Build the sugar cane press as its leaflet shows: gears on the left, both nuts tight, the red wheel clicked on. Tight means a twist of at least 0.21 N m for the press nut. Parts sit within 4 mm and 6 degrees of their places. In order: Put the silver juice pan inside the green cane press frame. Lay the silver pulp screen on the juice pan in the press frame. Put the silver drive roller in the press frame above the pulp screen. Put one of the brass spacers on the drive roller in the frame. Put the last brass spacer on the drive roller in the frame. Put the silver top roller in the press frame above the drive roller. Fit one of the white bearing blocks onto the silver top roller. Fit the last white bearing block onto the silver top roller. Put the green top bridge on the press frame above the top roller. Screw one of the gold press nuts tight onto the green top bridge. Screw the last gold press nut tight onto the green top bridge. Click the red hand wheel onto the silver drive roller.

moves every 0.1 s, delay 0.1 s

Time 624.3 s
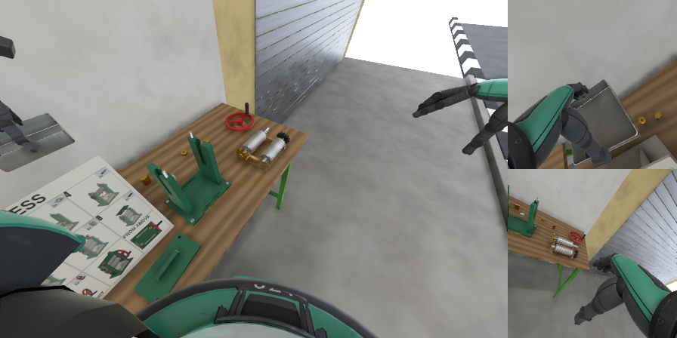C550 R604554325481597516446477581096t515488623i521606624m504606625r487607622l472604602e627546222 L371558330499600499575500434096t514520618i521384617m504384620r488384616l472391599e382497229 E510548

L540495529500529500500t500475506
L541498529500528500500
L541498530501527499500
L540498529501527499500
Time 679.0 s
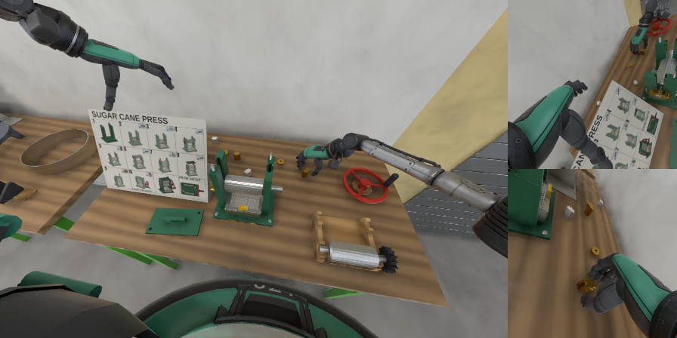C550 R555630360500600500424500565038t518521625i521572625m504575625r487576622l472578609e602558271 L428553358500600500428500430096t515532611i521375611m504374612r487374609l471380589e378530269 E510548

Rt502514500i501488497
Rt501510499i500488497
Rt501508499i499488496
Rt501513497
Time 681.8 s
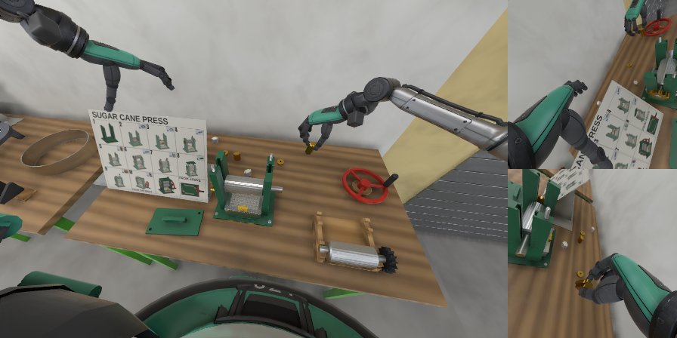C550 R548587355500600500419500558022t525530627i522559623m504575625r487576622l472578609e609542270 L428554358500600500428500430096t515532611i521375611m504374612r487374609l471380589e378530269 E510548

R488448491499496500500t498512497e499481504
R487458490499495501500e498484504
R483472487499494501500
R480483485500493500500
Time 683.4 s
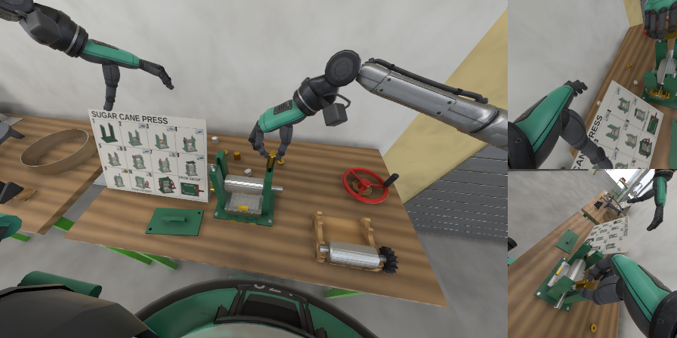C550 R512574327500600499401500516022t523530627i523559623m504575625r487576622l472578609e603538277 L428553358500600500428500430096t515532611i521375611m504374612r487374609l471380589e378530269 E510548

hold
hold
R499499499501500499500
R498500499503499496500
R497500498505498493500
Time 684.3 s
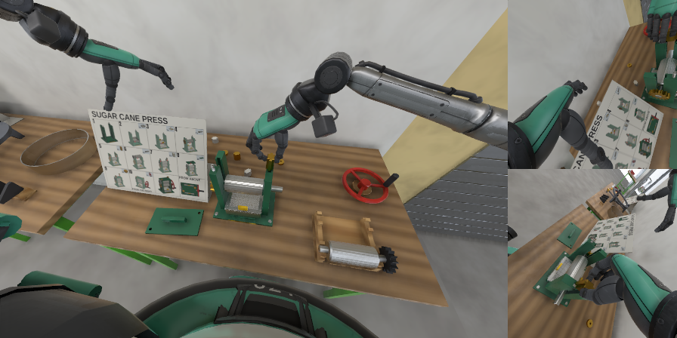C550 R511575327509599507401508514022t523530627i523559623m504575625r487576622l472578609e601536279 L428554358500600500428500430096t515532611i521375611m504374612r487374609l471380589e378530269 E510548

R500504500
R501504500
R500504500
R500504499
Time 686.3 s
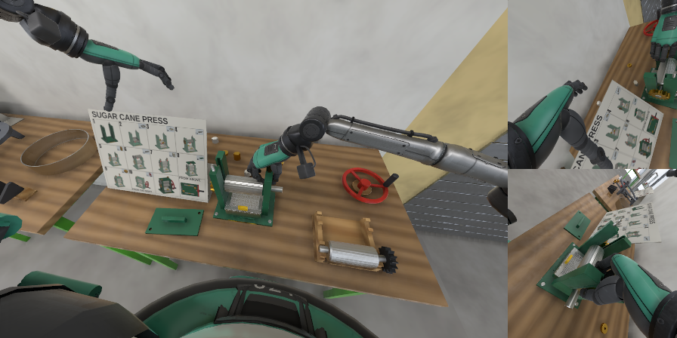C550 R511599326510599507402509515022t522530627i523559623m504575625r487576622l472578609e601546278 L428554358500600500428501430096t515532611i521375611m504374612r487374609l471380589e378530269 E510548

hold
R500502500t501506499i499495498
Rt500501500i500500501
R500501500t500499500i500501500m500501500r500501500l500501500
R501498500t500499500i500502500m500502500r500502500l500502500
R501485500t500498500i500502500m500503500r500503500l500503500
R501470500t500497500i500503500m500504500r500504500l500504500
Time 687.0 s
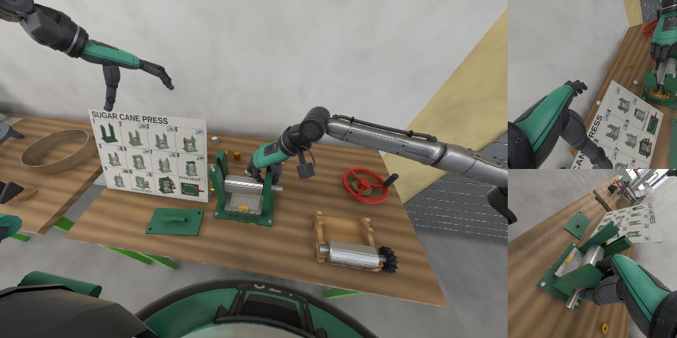C550 R511599326510599506402509515026t522528627i522561623m504577625r487577622l472579609e600546278 L428554358500600500428500430096t515532611i521375611m504374612r487374609l471380589e378530269 E510548

R503454500501501501500t497490498i500512501m500508500r500508500l500506500
R508446500500502501500t495489498i499513502m500508500e508476498
R520448501500505502500t494492498i499510502m500504500r500504500e516476490
R531456501499508503500t496497499i499504501m500499500r500499500
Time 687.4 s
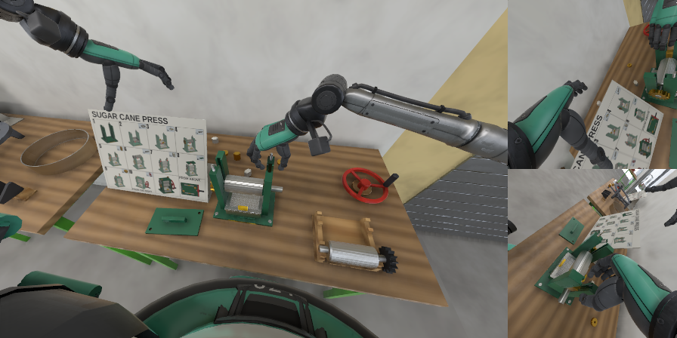C550 R513581326509599507402508516045t519519625i522572625m504585625r487585622l472585609e603539277 L428554358500600500428501430096t515532611i521375611m504374612r487374609l471380589e378530269 E510548

R545468500499511505500t497500499m500497500r500497500l500498500
R556476499499513506500i499501500m500496500r500496500l500497500
R564483499499515507500t499501500m500496500r500496500l500496500
R566485500499516507500i500501500m500495500r500495500l500496500
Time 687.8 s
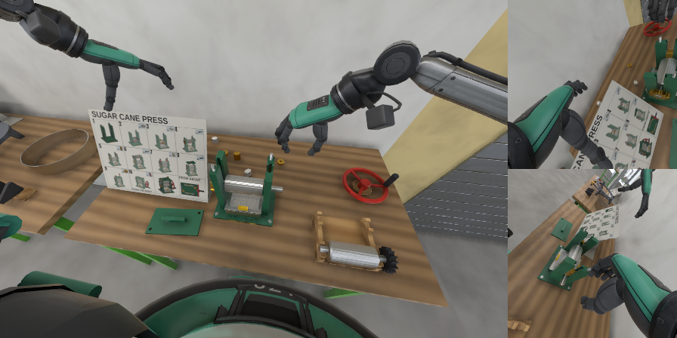C550 R532568326503600506405501532046t515518624i521575625m504582625r487582622l472583609e614535266 L428554358500600500428501430096t515532611i521375611m504374612r487374609l471380589e378530269 E510548

R567487500499517507500m500495500r500495500l500496500e527495447
R567488499500517507500m500496500l500497500e521493448
R567487499500517507500l500498500e516493451
R567487498500517507500e511494455
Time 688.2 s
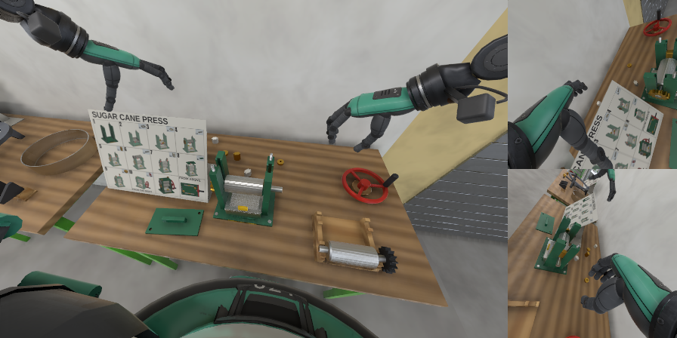C550 R558563326493600506416491553043t515518625i521575625m504576625r487577622l472579609e625534245 L428554358500600500428501430096t515532611i521375611m504374612r487374609l471380589e378530269 E510548

R567487499501517507500e508494457
R566487499502516506500
R566488498502516506500
R563488498502516506500
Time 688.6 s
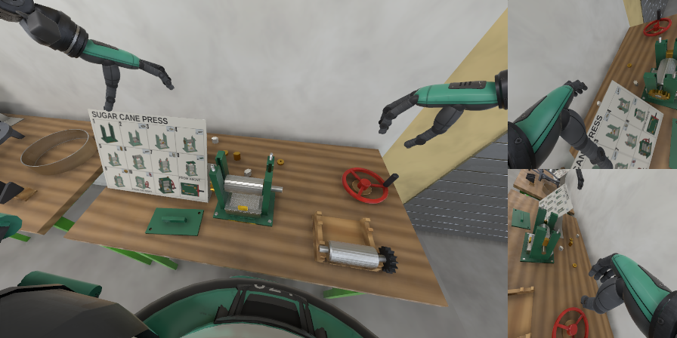C550 R584557325485598511431482570043t515518625i521575625m504576625r487577622l472578609e628531227 L428554358500600500428501430096t515532611i521375611m504374612r487374609l471380589e378530269 E510548

R553490498502513505500
R539492499501510504500
R522496500
hold
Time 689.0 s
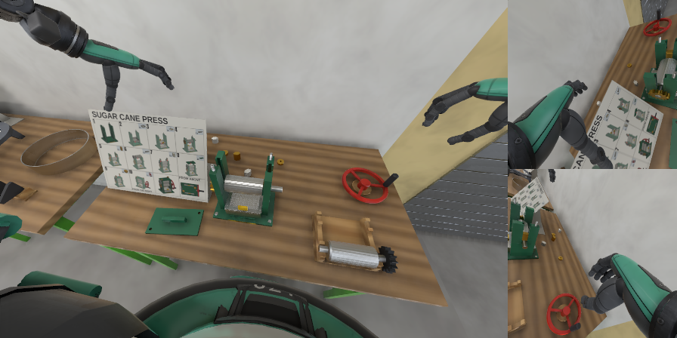C550 R604553324480597516446476581043t515518625i521575625m504576625r487577622l472578609e628529218 L428554358500600500428501430096t515532611i521375611m504374612r487374609l471380589e378530270 E510548

hold
hold
R500500499500501500500
hold
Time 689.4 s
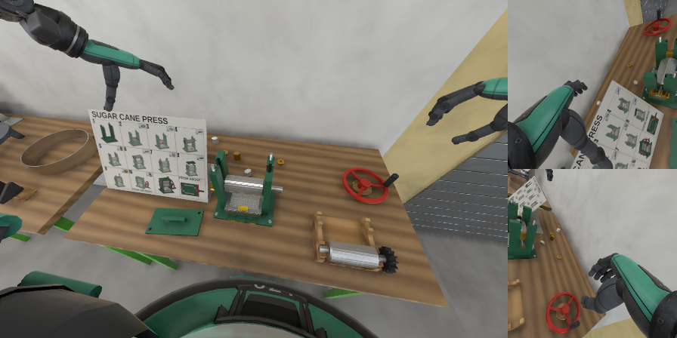C550 R605554324481597516446476581043t515518625i521575625m504576625r487577622l472578609e628529217 L428554358500600500428500430096t515532611i521375611m504374612r487374609l471380589e378530269 E510548

hold
Lt500499501i500501502
Lt500496504i500505505m500503503r500501501l500499499
Lt501490508i500509508m500509507r500506504l500502502
Lt500485510i500515510m500511509r500510507l500507507
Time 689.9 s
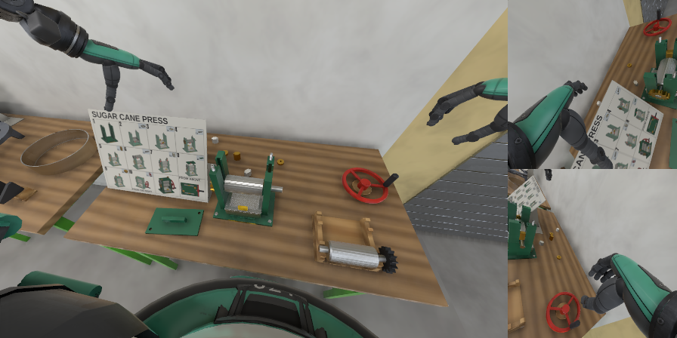C550 R605554324481597516447476581043t515518625i521575625m504576625r487577622l472578609e628529217 L428554358500600500428500430096t515531612i521376613m504375613r487374609l471380589e378530269 E510548

R500499500 Lt500484508m500514509r500513509l500511510
Lt501489505i500511505m500512507r500509506l501513510
Lt500494502r500508505
Lt500498501r500506503l501506504
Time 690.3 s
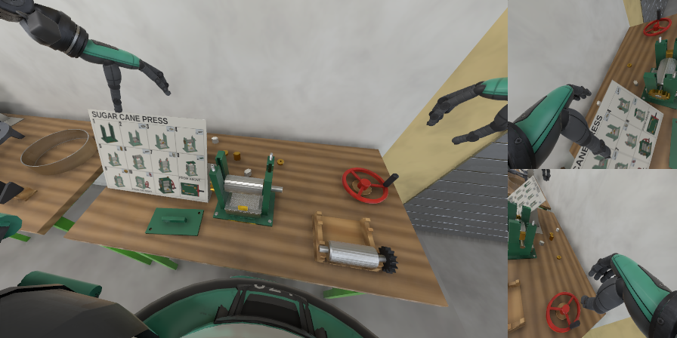C550 R605553324481597516447476581043t515518625i521575625m504576625r487577622l472578609e628529217 L428554358500600500428500430096t515514622i521391623m504389623r488387618l471390598e378530269 E510548

Li500501501l501503502
Lr500503501
L503500501500499500500t500492501i500509502m500504500r500505501l500502501
L513500507500494500500t500489501i500515501m500509500r500510500l500506503
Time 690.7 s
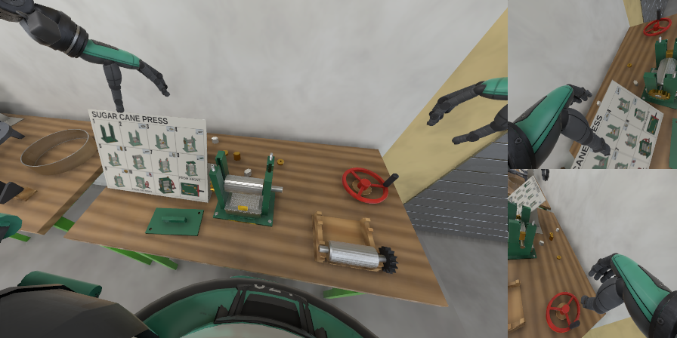C550 R605553324481597516447476581043t515518625i521575625m504576625r487577622l472578609e628529217 L428554358500600500428500430096t515512623i521393624m504393625r488392621l472396603e378530269 E510548

L527500513500487501500t500487501i500512501m500512500r500513500l500507504
L542500520501480502500t500487500i500511500m500512500r500512500
L552500525501475502500t500487500i500512500m500512500r500512500l500505502
L556499527502473502500t500488500i500511500m500512500r500512500l500508503
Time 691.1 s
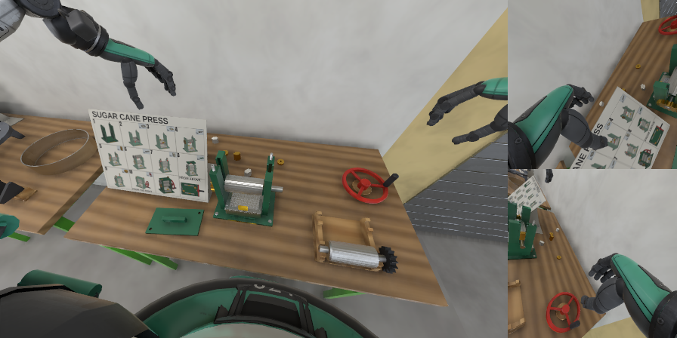C550 R605553324481597516447476581043t515518625i521575625m504576625r487577622l472578609e628529217 L437554363499600500440500420077t515498624i521409626m504405625r488406621l472403606e381532276 E510548

L553499526502474502500t500488500i500511500m500512500r500512500l500508503
L542499521502479502500t500495500i500505500m500512500r500511500l500510502
L532500516501484501500t500497500i500505500m500505500r500505500l500513501
L525503513501487501500t500498500m500505500r500504500e522497521
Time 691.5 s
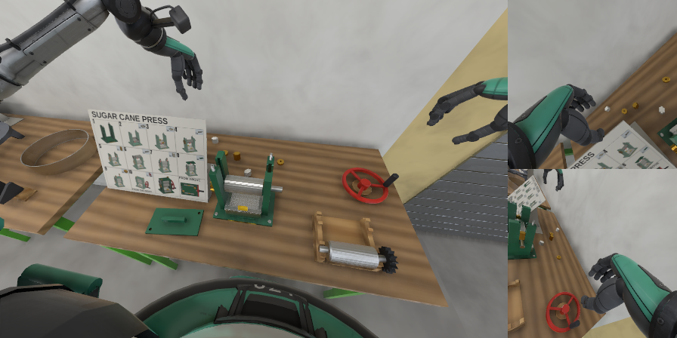C550 R605554324481597516447476581043t515518625i521575625m504576625r487577622l472578609e628529217 L457554373497600501471500404049t515485624i521422626m504420625r488420622l472412609e394534293 E510548

L523510511501488501500t500497500l500503499
L520521510500490501500i500502500l500501500
L517533508500492501500t500491499i500506499m500504499
L514546507500493501500t500499500i500501500m500501500l500501500
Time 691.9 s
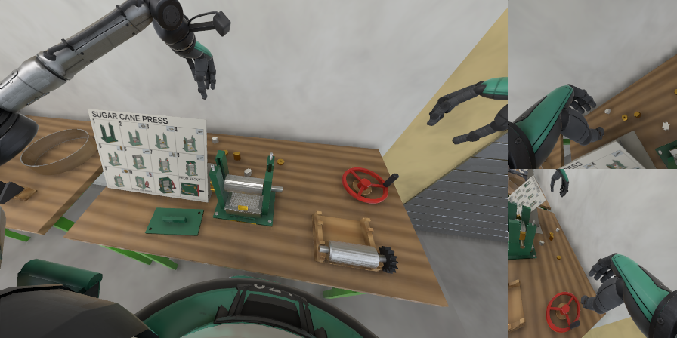C550 R605553324481597516447476581043t515518625i521575625m504576625r487577622l472578609e628529217 L467558377495600501487500401043t515482624i521425626m504425625r488424622l472421609e403534301 E510548

L513555507501494501500i500499500m500499500
L513561506500494500500
L513562506500494500500t500502500i500498500m500499500
L513562506500493500500e516520505
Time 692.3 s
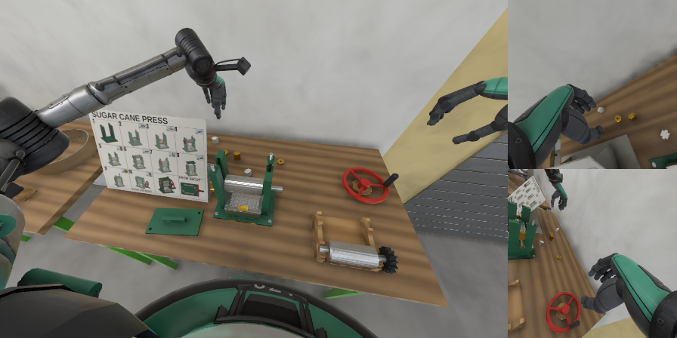C550 R605553324481597516447476581043t515518625i521575625m504576625r487577622l472578609e628529217 L473579380494600500496500400040t515481624i521426625m504425625r488424622l472422609e407541304 E510548

R500500500 L514562506501493501500e519520505
L514560506501494501500e521521505
L513558505500494500500e522523504
L508548504e518519502
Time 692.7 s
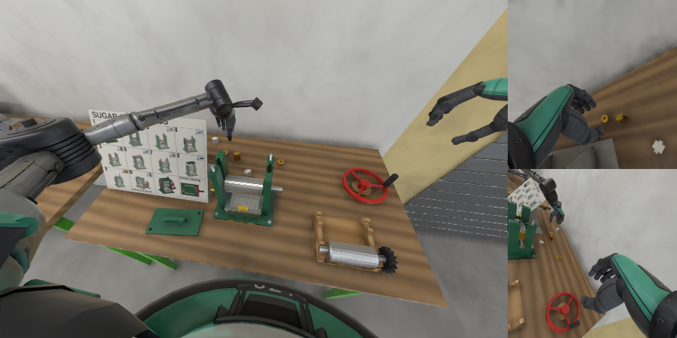C550 R605554324481597516447476581043t515518625i521575625m504576625r487577622l472578609e628529217 L478604383493600499505500400042t515481624i521425625m504425625r488424622l472422609e415550306 E510548

L504535503501498500500
L501518501501499500500
hold
hold
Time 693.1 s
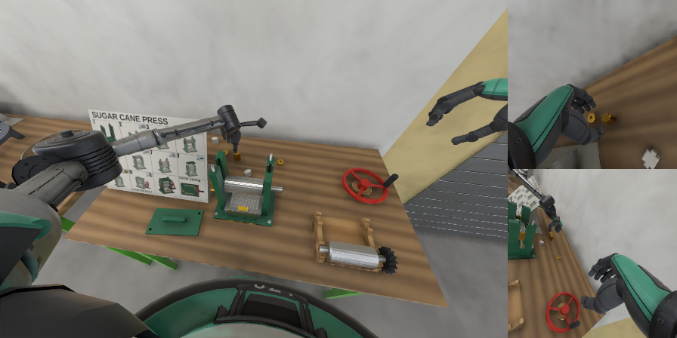C550 R605554324481597516447476581043t515518625i521575625m504576625r487577622l472578609e628529217 L480619384493600499509500400042t515481624i521425625m504425625r488424622l472422609e421556306 E510548

hold
L500501500
L500509501500502500500
L499518502500503500500
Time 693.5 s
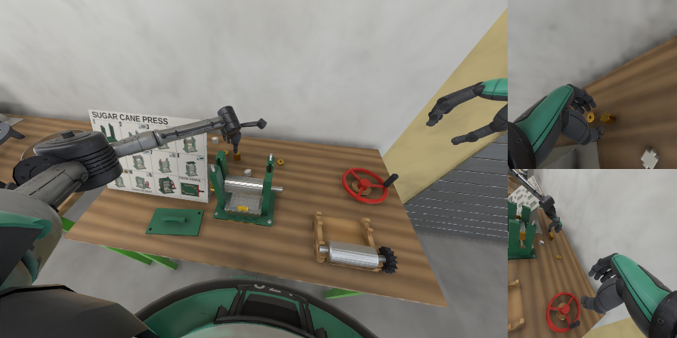C550 R605554324481597516447476581043t515518625i521575625m504576625r487577622l472578609e628529217 L481620384493600499509500400042t515481624i521425625m504425625r488424622l472422609e420557306 E510548

L499524502500503500500
L499524501
L500520500
L500514500
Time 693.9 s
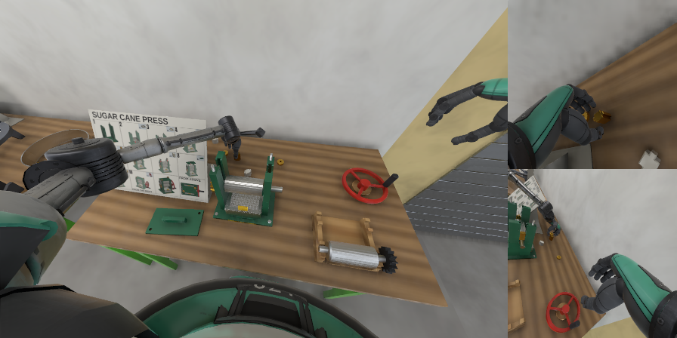C550 R605554324481597516447476581043t515518625i521575625m504576625r487577622l472578609e628529217 L480629385493600499506499400042t515481624i521425625m504425625r488424622l472422609e422560305 E510548

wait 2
L500499500
hold
L500500500
Lt506491501i500504501
Lt505493501i501509498
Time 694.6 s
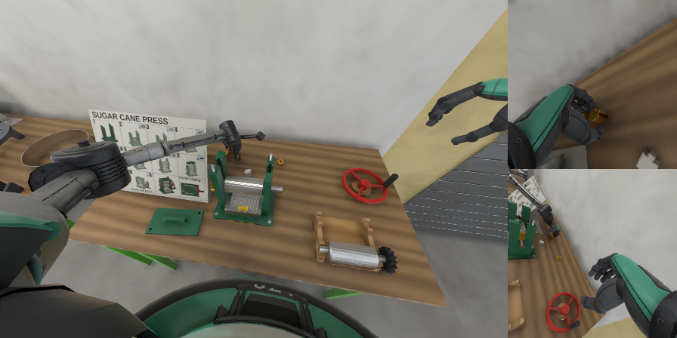C550 R605554324481597516447476581043t515518625i521575625m504576625r487577622l472578609e628529217 L480632385493600499506500400042t515481624i521425625m504425625r488424622l472422609e423561305 E510548

Lt504492501i502509498
Lt502490500i501509498
Lt502489500i500509498
Lt502489499i499509497
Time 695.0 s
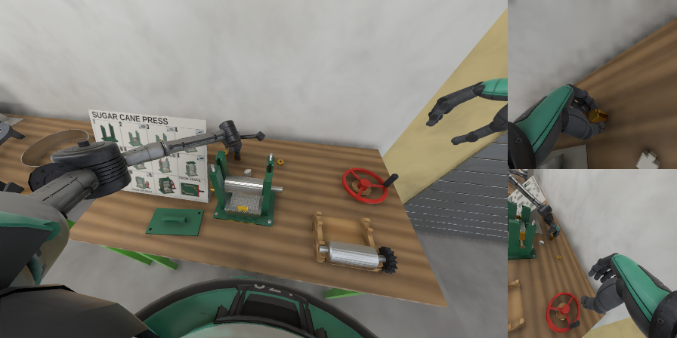C550 R605554324481597516447476581043t515518625i521575625m504576625r487577622l472578609e628529217 L480632385493600499506500400028t520472625i523434624m504425625r488424622l472422609e423561305 E510548

Lt501491499i499509497
Lt502485496
Lt502483495i499508497
Lt502483495i499509497
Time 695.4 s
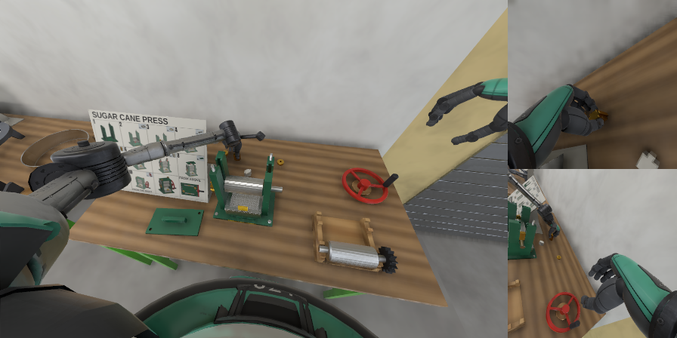C550 R605554324481597516447476581043t515518625i521575625m504576625r487577622l472578609e628529217 L480632385493600499506500400021t521467626i522437623m504425625r488424622l472422609e423561305 E510548

Lt502483495
Lt502483495
hold
L500499500
L500495500
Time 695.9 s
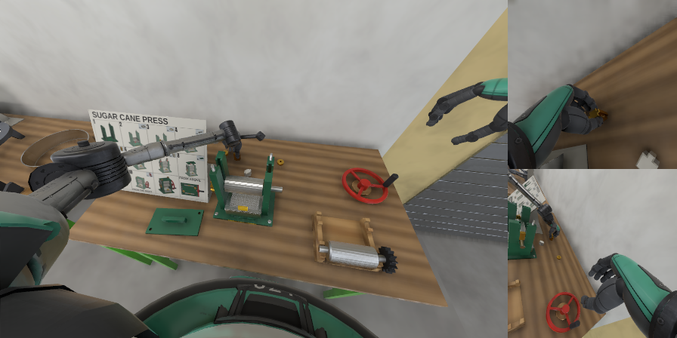C550 R605554324481597516447476581043t515518625i521575625m504576625r487577622l472578609e628529217 L480632385493600499506500400019t522464626i523435624m504425625r488424622l472422609e423561305 E510548

L500490500
L500480500
L500471498500502500500e490487502
L500457494500506500500e483481501
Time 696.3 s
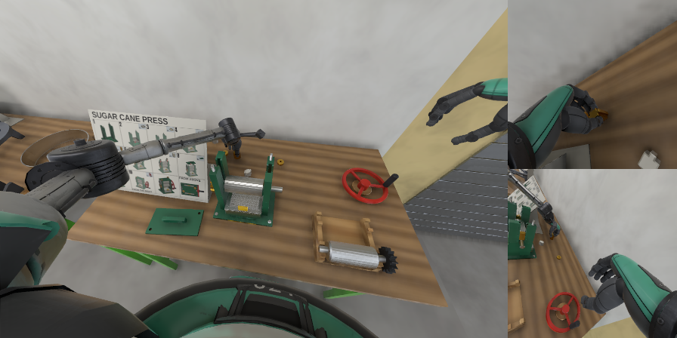C550 R605554324481597516447476581043t515518625i521575625m504576625r487577622l472578609e628529217 L480628384493600499506500400019t522463626i523434624m504425625r488424622l472422609e422560305 E510548

L499448491500509500500e478478499
L498442489500511500500e477478497
L498442487500512500500e478477496
L499442487500513500500e480477496
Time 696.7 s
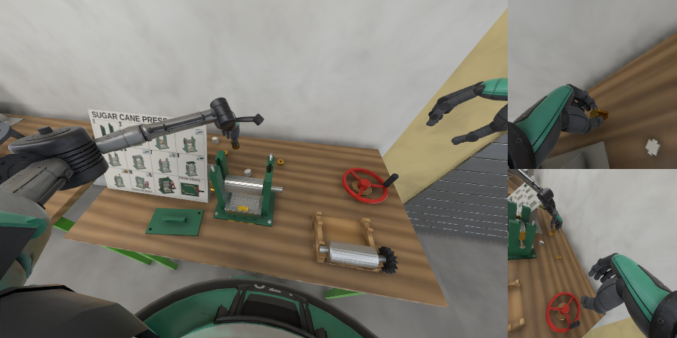C550 R605554324481597516447476581043t515518625i521575625m504576625r487577622l472578609e628529217 L480609382493600501496500400019t522463626i523434624m504425625r488424622l472422609e414552305 E510548

L499442487499513500500e483477496
L499442487499513500500
L498441487500514500500
L498446485500515500500
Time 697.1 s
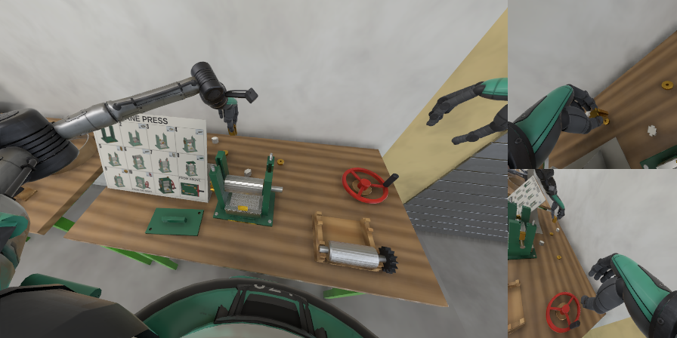C550 R605554324481597516447476581043t515518625i521575625m504576625r487577622l472578609e628529217 L479586377493600502478500402019t522463625i523434624m504425625r488424622l472422609e407543303 E510548

L498452483499517500500
L498465480499519500500
L498479479499521500500
L498490481500519500500
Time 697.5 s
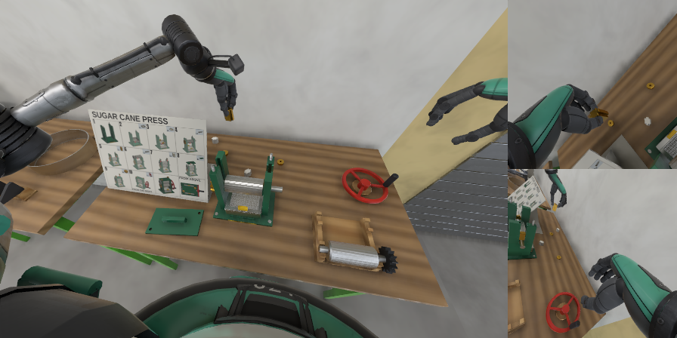C550 R605554324481597516447476581043t515518625i521575625m504576625r487577622l472578609e628529217 L479568370494600503457500410019t522463625i523434624m504425625r488424622l472422609e402538300 E510548

L498496483500517500500
L497499480500520500500
L497499475499526500500e484497485
L497499469499531499500
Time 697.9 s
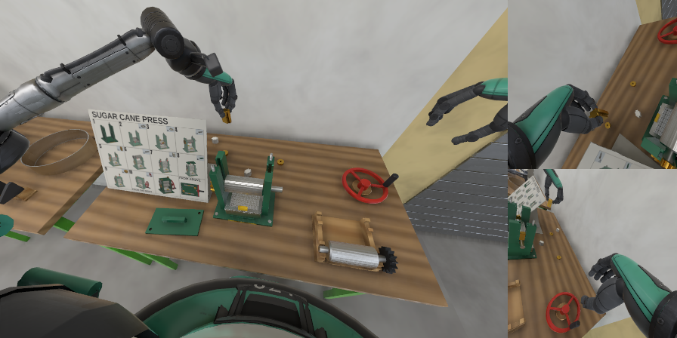C550 R605554324481597516447476581043t515518625i521575625m504576625r487577622l472578609e628529217 L478565362494600505434500425019t522463625i523434624m504425625r488424622l472422609e396537296 E510548

L496499466499534499500
L496500464499535499500
L496499465500535500500
L496499466500535500500
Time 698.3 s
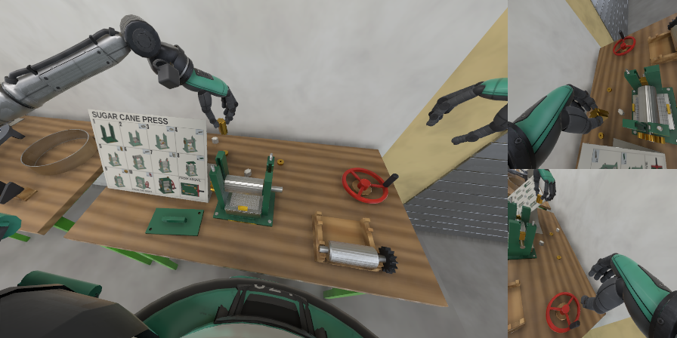C550 R605554324481597516447476581043t515518625i521575625m504576625r487577622l472578609e628529217 L476565350497600507408500461019t522463625i523434624m504425625r488424622l472422609e390537289 E510548

L496501467499533500500
L497507473499527500500
L498514480499520500500
L498522488499512500500
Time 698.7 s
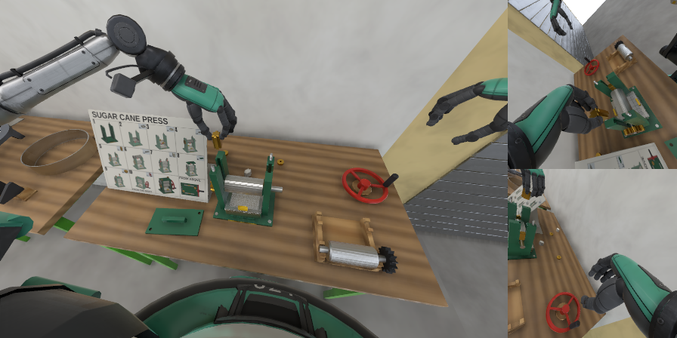C550 R605554324481597516447476581043t515518625i521575625m504576625r487577622l472578609e628529217 L475566337500600508400500504019t522463625i523434624m504425625r488424622l472422609e388538287 E510548

L499525494499506500500
L500518498499502500500
hold
L500500499
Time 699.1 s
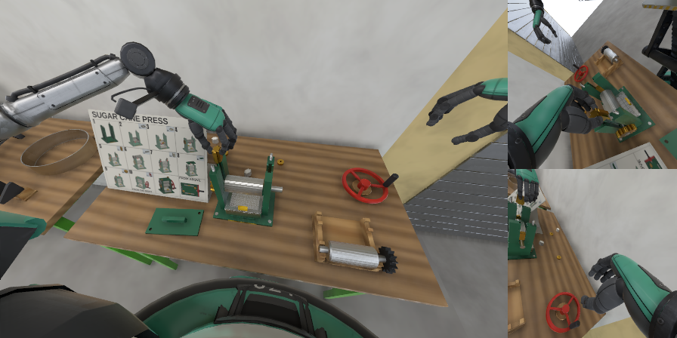C550 R605554324481597516447476581043t515518625i521575625m504576625r487577622l472578609e628529217 L475575334501600507401500516019t522463625i523434624m504425625r488424622l472422609e388540285 E510548

hold
hold
hold
hold
L499500500502501500500
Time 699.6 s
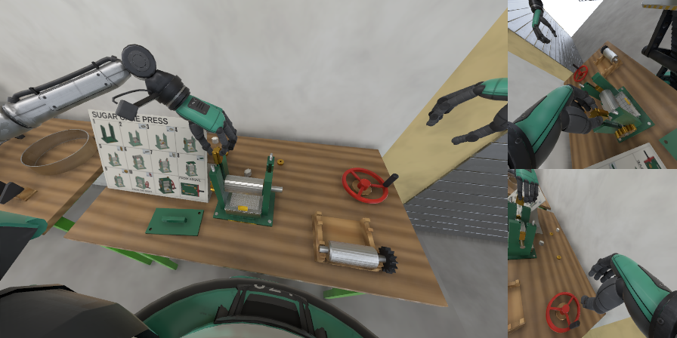C550 R605554324481597516447476581043t515518625i521575625m504576625r487577622l472578609e628529217 L475575334501600507401500516019t522463625i523434624m504425625r488424622l472422609e387540285 E510548

L498500500504502501500
L497500499505502502500
L497500499504502502500
L498502500503501501500
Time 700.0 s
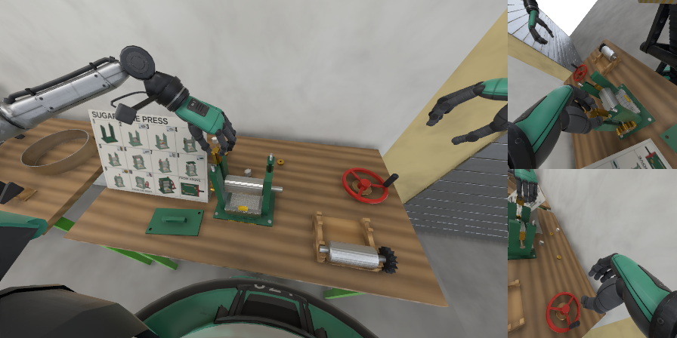C550 R605554324481597516447476581043t515518625i521575625m504576625r487577622l472578609e628529217 L474576334499599512402497518019t522463625i523434624m504425625r488424622l472422609e387540284 E510548

L499504500
L500505500
L500505500
L500505500
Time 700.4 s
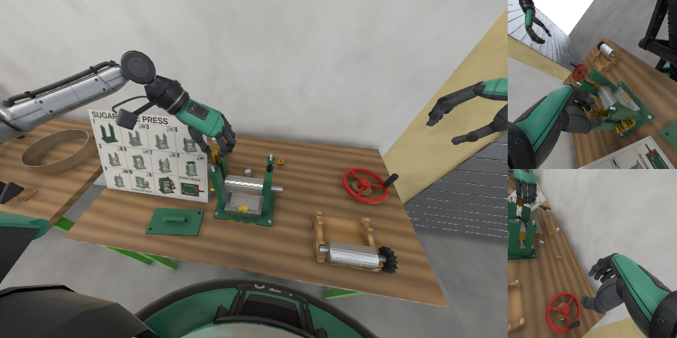C550 R605554324481597516447476581043t515518625i521575625m504576625r487577622l472578609e628529217 L473578334499599514402496519019t522463625i523434624m504425625r488424622l472422609e386540284 E510548

L500504499
L500502499
hold
hold
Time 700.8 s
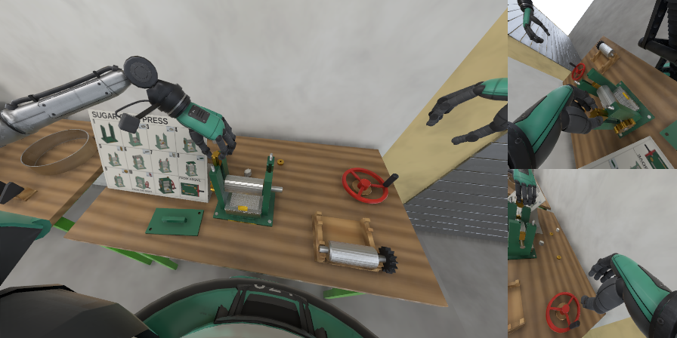C550 R605554324481597516447476581043t515518625i521575625m504576625r487577622l472578609e628529217 L473579334499599514402496519019t522463625i523434624m504425625r488424622l472422609e386540283 E510548

L500508500
L500518500e500502499
L500524500e499502498
L500524500
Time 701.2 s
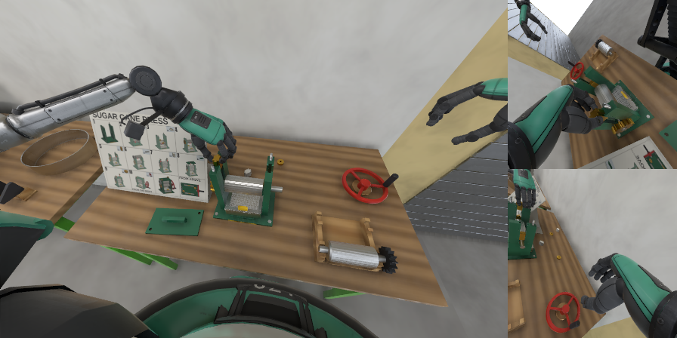C550 R605554324481597516447476581043t515518625i521575625m504576625r487577622l472578609e628529217 L473584334499599513402496519019t522463625i523434624m504425625r488424622l472422609e386541283 E510548

L500524500
L501524500
L501521500
L500517500
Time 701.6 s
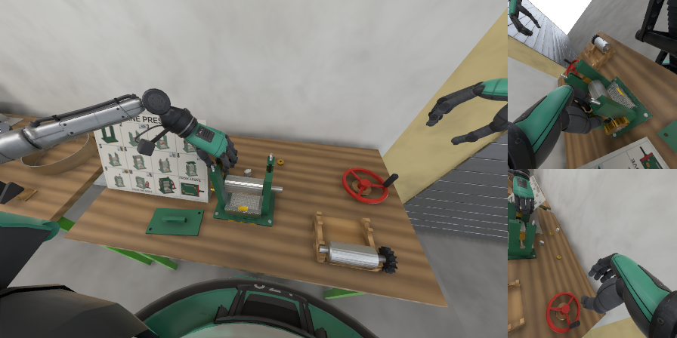C550 R605554324481597516447476581043t515518625i521575625m504576625r487577622l472578609e628529217 L473594334499599514402496519019t522463626i523435624m504425625r488424622l472422609e386543283 E510548

L500513500
L500508500
L500504500
hold
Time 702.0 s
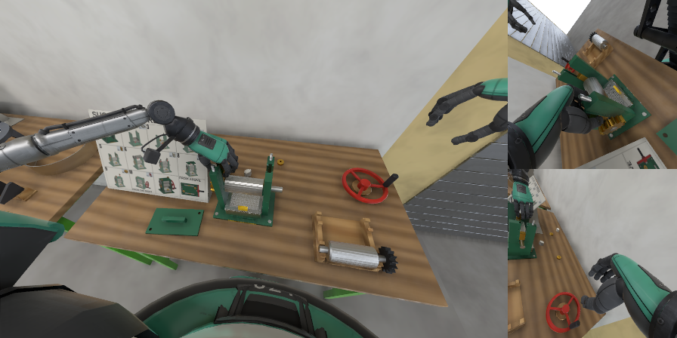C550 R605554324481597516447476581043t515518625i521575625m504576625r487577622l472578609e628529217 L473599334499599514402496519019t522463626i523434624m504425625r488424622l472422609e386545283 E510548

hold
hold
R496506495500492499500t500494500i500506500m500506500r500505500l500505500 Lt500499500i499506499
R492512490500483498500t500489500i500511500m500511500r500511500l500511500 Lt500499500i500501500
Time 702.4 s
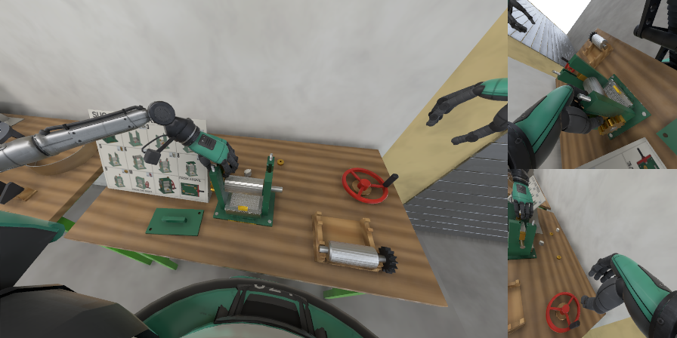C550 R605554324481597516446476581043t515518625i521575625m504576625r487577622l472578609e628529217 L473600334499599514402496519019t522463626i523434624m504425625r488424622l472422609e387545283 E510548

R488520484499474497500t500484500i500516500m500516500r500515500l500514499 Lt500501500i500499500m500499500r500499500l500499500
R486524481499469497500t500486500i500514500m500514500r500514500l500511498 L500496500t500500499i500498500m500498500r500498500l500498500
R483527479499465497500l500507498 L500487500t500501499i500498500m500497500r500497500l500497500
R483527478499464496500 L500475500t500502499i500497500m500496500r500496500l500496500
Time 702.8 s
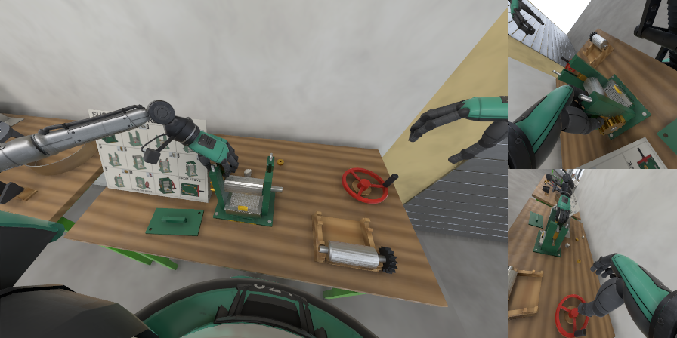C550 R600562317480598508420479556075t515502625i521592626m504592625r487593622l472593608e628531220 L473599334499599514402496519023t523466626i523433624m504423625r488423622l472421609e386545282 E510548

R483527477499464496500t500498500 L499461500t497511499i500490500m500492500r500492500l500492500
R483527477499464496500 L497452501499499500500t495517499i499488501m500491500r500491500l501494500
R482527477499464497500 L492450504499495500500t494514500i499492501m500495500r500495500l501498500
R482528477500464497500 L485456508498491499500m500499500r500499500l500501500
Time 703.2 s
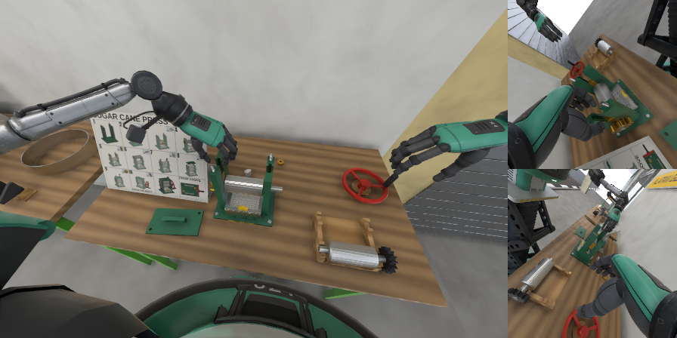C550 R593573308484599499402484510080t515499625i521594625m504594625r487595622l472594607e628534227 L473582334499599514402497518044t519477625i522422625m504415625r488414622l473413609e386541283 E510548

R482528477501464497500e497507519 L478465512498486499500t497502500i499502500m500503500r500503500l500502500
R482527477501464496500e497505517 L473474514497484499500i499503500m500504500r500504500l500502500
R482526477502464497500 L475482513498485500500i499503500m500505500r500505500l500503500
R483526477503464498500 L478488512498487500500i500502500m500505500r500505500l500504500
